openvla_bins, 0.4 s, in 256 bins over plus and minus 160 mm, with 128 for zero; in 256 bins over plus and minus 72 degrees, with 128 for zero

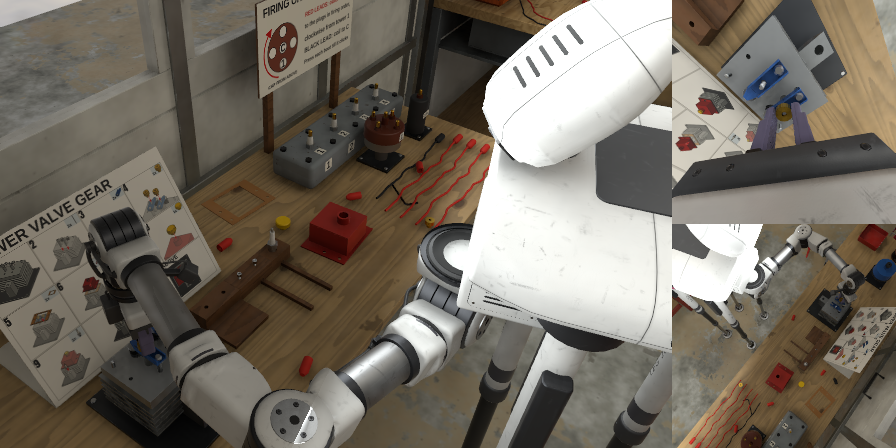R -306 186 980, -5 76 65, 52 57 -64, 22. Base. Camera 957, 5 -76 -64

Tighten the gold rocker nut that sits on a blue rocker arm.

128 128 128 124 195 184 27 128 128 128
